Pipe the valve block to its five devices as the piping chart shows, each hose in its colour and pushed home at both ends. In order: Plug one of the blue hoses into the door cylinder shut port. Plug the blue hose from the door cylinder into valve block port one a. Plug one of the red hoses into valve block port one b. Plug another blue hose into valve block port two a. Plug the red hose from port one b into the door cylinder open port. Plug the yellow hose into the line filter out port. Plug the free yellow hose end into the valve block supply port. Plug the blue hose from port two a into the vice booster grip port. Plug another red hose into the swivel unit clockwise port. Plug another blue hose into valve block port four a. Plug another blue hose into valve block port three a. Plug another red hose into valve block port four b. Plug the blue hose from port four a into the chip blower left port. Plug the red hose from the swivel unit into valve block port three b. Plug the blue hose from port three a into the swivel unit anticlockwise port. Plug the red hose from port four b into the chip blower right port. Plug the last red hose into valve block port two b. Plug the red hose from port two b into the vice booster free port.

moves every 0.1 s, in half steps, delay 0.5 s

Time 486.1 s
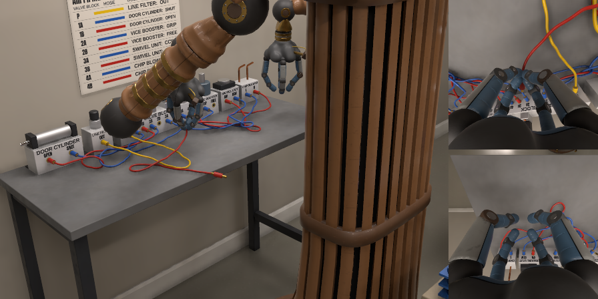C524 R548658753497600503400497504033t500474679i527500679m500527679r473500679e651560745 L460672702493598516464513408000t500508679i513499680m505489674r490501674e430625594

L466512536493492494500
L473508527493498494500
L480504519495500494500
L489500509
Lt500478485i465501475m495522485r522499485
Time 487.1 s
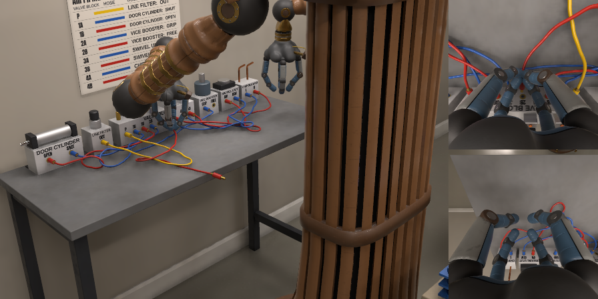C524 R548658753497600503400497504033t500474679i527500679m500527679r473500679e651560745 L446679720497600503496503400000t500508678i513499680m505489674r490501674e435619614

L499498498
hold
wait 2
L496494501500494500500
L493490504500492500500
L492490506500494500500
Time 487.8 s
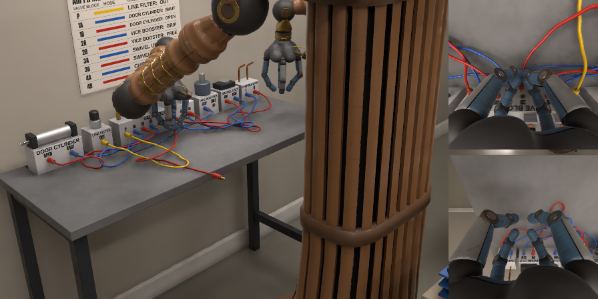C524 R548658753497600503400497504033t500474679i527500679m500527679r473500679e651560745 L446679720497600504495504400000t500508679i513499680m505489675r489500674e435619614

L492492506500496500500
L493498504
L493504504
L493506504
L494504505
L495504503
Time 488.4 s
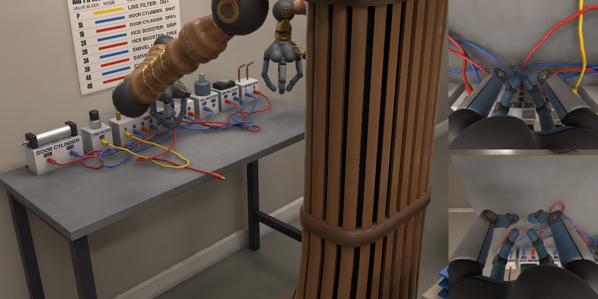C524 R548658753497600503400497504033t500474679i527500679m500527679r473500679e651560745 L445678721496600503500503400000t500508679i513499680m505489675r489500674e435618615

L495504503
L495502503
L498498501
L498496501
L497496503t500484490i474501483m495514491r513499492
